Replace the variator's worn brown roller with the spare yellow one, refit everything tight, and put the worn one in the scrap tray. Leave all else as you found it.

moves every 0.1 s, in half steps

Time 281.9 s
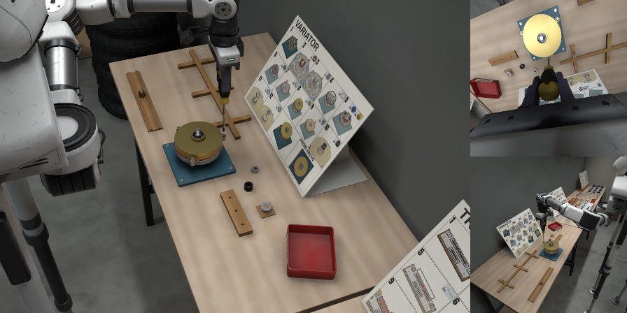C546 R498723531500600500471500596031e408673527

R502502496500380500500e501502502
R502502496500382500500e500492497
R502502499500382500500e502496499
R502500499500380500500e503506503
R502502499500388500500
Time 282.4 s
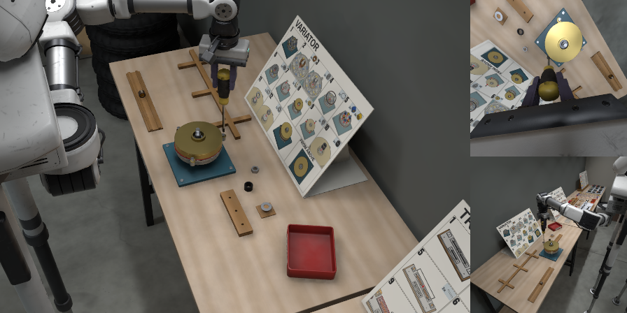C546 R498723530501600500400501507031e409673527

R502512499500430500500
R500518500500474500500
R500514500
hold
hold
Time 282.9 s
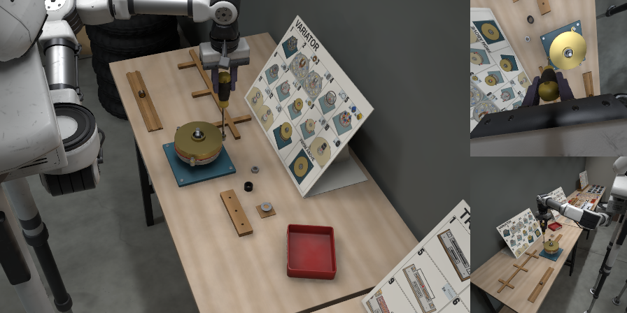C546 R499725529501600500403501476031e408672527

R498506501500548500500
R497506503500596500500
R498504504500618500500e502548517
R498504504500622500500
R498504504500622500500
